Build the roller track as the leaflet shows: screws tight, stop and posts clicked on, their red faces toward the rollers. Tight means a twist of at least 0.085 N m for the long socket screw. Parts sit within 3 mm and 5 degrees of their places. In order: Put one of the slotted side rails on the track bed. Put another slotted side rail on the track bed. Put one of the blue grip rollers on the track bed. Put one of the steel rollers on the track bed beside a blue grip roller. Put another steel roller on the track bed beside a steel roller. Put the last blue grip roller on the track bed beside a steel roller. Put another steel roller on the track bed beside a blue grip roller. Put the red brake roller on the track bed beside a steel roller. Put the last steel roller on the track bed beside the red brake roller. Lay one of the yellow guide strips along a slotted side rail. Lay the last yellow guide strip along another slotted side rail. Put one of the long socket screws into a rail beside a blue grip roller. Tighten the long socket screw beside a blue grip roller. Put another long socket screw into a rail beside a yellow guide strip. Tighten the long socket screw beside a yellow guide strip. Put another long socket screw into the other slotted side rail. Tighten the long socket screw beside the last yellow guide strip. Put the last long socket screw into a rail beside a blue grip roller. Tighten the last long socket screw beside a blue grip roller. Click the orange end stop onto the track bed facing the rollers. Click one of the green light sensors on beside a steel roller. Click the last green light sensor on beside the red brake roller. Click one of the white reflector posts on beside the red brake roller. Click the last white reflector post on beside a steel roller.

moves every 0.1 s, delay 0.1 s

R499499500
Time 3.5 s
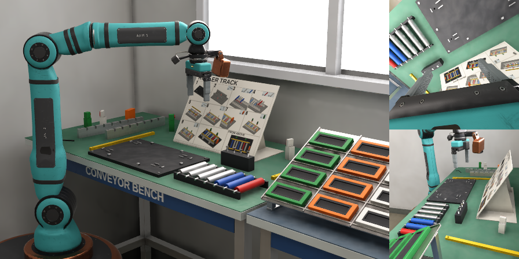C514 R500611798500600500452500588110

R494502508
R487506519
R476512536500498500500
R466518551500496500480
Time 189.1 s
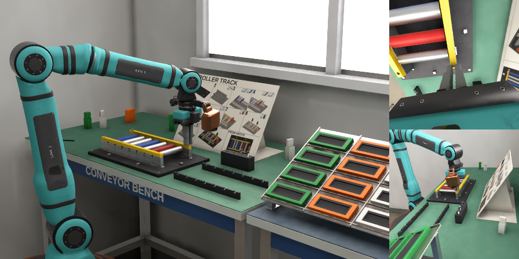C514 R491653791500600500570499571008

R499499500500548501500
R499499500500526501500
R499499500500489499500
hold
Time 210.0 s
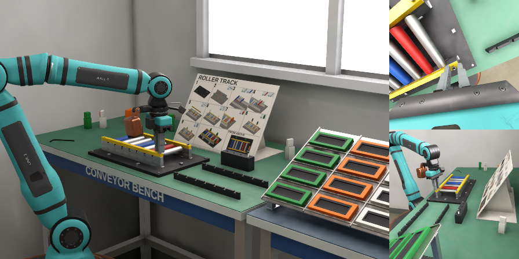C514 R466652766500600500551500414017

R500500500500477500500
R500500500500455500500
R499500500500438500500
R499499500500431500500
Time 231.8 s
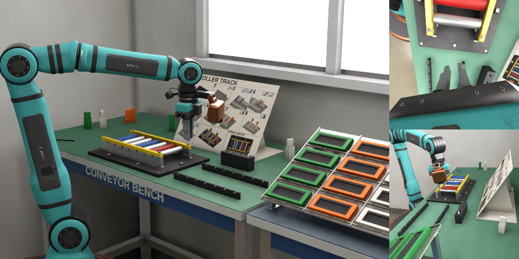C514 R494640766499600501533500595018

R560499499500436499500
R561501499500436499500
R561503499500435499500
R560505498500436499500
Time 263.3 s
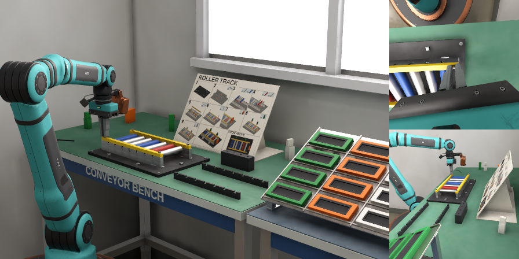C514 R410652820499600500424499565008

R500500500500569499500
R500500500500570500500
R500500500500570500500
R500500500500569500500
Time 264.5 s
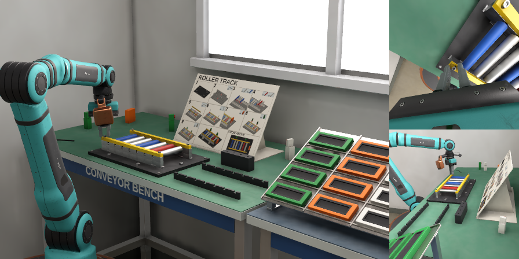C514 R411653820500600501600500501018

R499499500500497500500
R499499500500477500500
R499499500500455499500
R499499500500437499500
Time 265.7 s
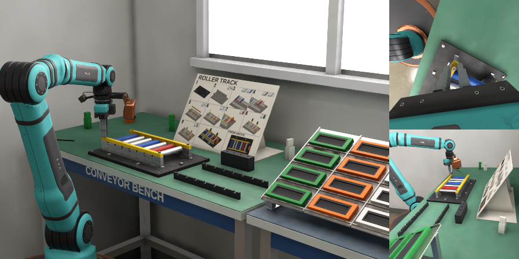C514 R410652820500600500495500600018

R499499500500430500500
R499499500501430500500
R499499499501430500500
R499499499500431500500
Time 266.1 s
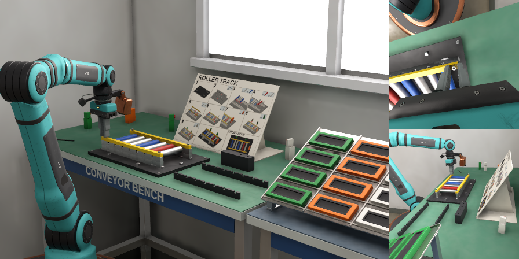C514 R410653821500600500430500571018

R499499499500431500500
R500499500500431500500
R500500500500431500500
R500499500500431500500
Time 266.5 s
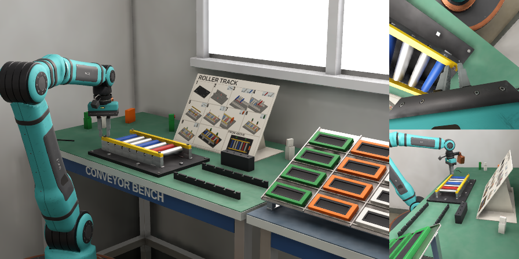C514 R410653820500600500401500486018

R499499500500431500500
R499499500500431500500
R499500500500431500500
R499500499500430500500
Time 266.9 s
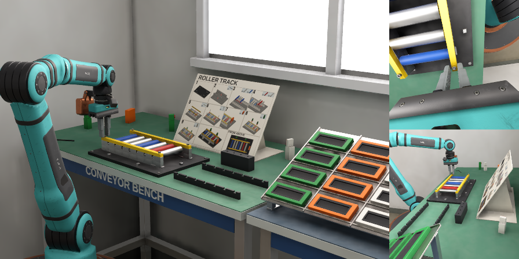C514 R410652821500600500443500418018

R500499499500430500500
R500499499500430500500
R500499500499431499500
R499500500499431499500
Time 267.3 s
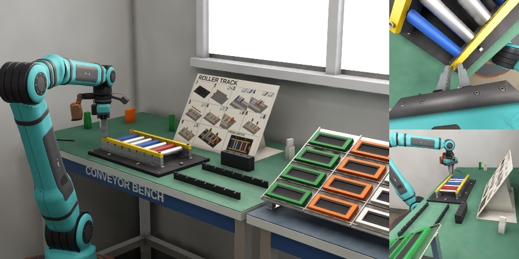C514 R410653820500600501523501403018

R499499500500435499482
R499499500500454500500
R499499500500476500500
hold
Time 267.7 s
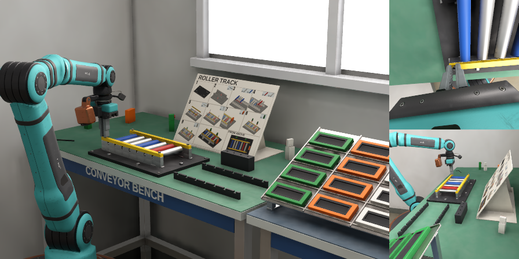C514 R410653820500600501584501445008

hold
hold
R499499500500523500500
R499499500500546500500
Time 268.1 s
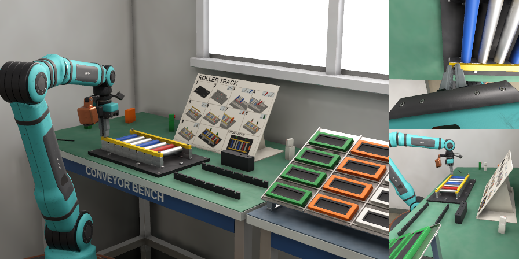C514 R410653820500600500587500451008

R499499500500564500500
R499499500500569500500
R499499500501569500500
R499499500501569500500
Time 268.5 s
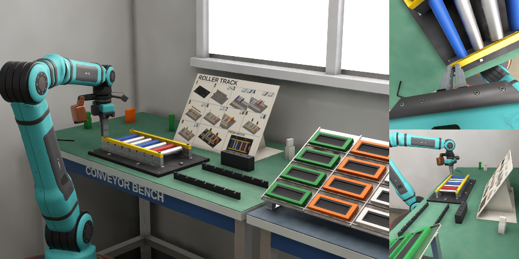C514 R410653820501600500541500409008

R499499500501569500500
R499499500501569501500
R499499500501570500500
R499499500501569500500
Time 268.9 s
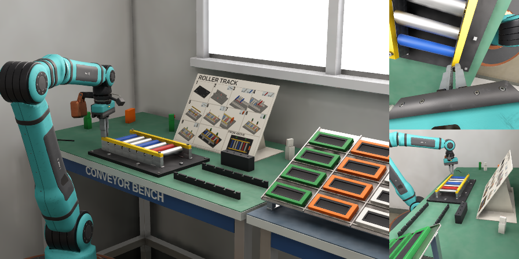C514 R410653820500600500461500408008

R499499500501569500500
R499499500501569500500
R499499500501570500500
R499499500500570500500
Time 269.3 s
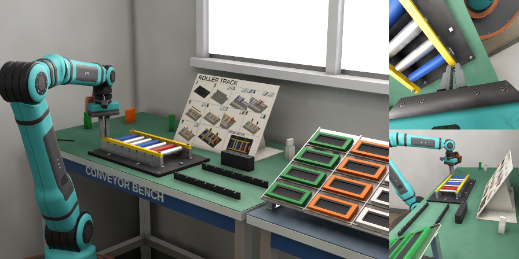C514 R410653820500600500406500467008

R499499500500569500500
R499499500500569500500
R500499500500569500500
R500499500500569500500
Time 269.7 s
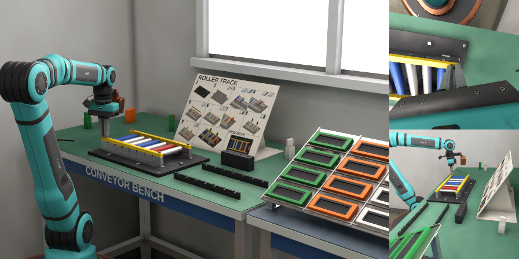C514 R410653820500600500412500547008

R500499500500569499500
R500499500500569499500
R500499500500570499500
R499499500500566500500
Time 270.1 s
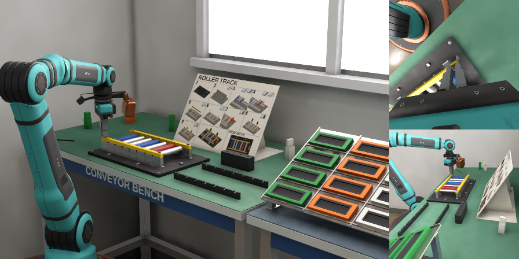C514 R410653820500600500475500597008

R499499500500481500500
hold
hold
hold
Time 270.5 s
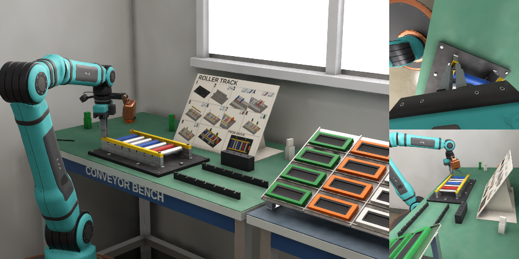C514 R410653820500600500504500600008

hold
R500499500500522500500
R500499500500543500500
R500499500500544500500
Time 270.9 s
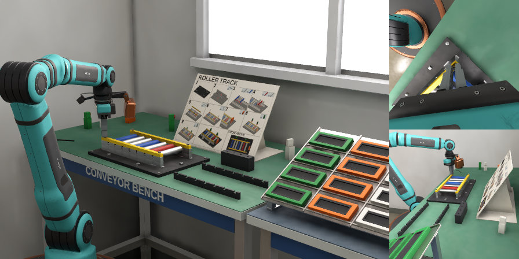C514 R410653820500600500483500599008

R499499500500526500500
hold
hold
hold
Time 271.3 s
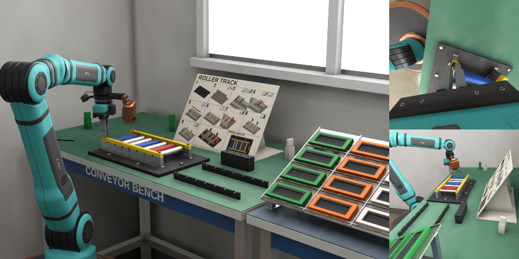C514 R411653820500600500522500598008

R499499500501498500510
R500499500501496500500
R500499500500496500500
R500500499500497500500
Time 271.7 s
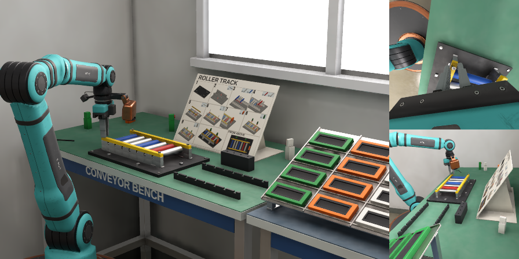C514 R410653821500600501520499598018

hold
hold
R499499500
hold
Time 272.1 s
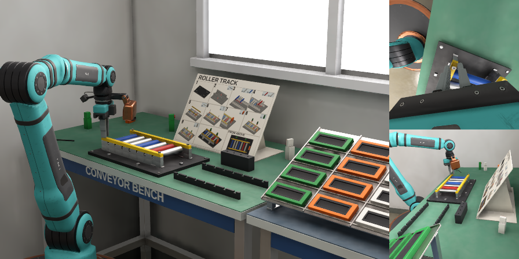C514 R411653820500600501517499598018

hold
R499489502
R500480507
R502476523500501500500
R504479542500502500503
